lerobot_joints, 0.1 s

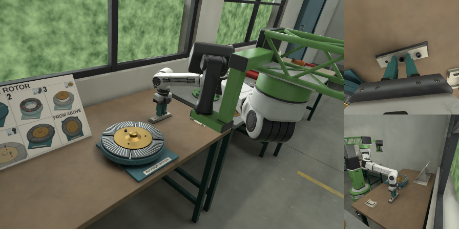R joints 43 87 -106 61 95 -75 -156, 957 -226 37, -1 0 -100, -10 -99 0, 24. Torso joints 416. Base. Camera 169 664 700, 54 -68 -49, -73 -67 13
{"j1.pos": 43.3, "j2.pos": 86.9, "j3.pos": -106.0, "j4.pos": 61.5, "j5.pos": 95.2, "j6.pos": -74.7, "j7.pos": -156.2, "grip.pos": 25, "t1.pos": 415.7, "forward.pos": 0.0, "left.pos": 0.0, "turn_left.pos": 0.0}

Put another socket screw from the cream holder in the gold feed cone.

{"j1.pos": 43.2, "j2.pos": 86.9, "j3.pos": -106.0, "j4.pos": 61.5, "j5.pos": 95.2, "j6.pos": -74.7, "j7.pos": -156.1, "grip.pos": 7, "t1.pos": 415.7, "forward.pos": 0.1, "left.pos": 0.1, "turn_left.pos": 0.0}
